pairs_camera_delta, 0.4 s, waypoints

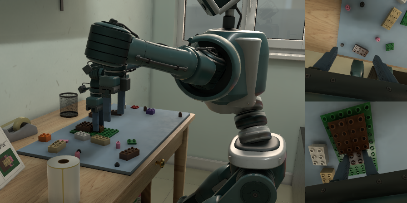R -204 95 1338, -4 97 23, 35 -21 92, 31. L -117 37 1083, -4 97 23, 33 -20 92, 84. Base. Camera 449, 4 -97 -23

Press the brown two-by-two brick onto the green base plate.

R: position x=-1 y=+14 z=+3 rotation rx=+0.0 ry=+0.0 rz=-0.2 grip=-31 | L: position x=-1 y=+0 z=+0 rotation rx=+0.0 ry=+0.0 rz=-0.1 | base forward=+0 left=+0 turn_left=+0.0
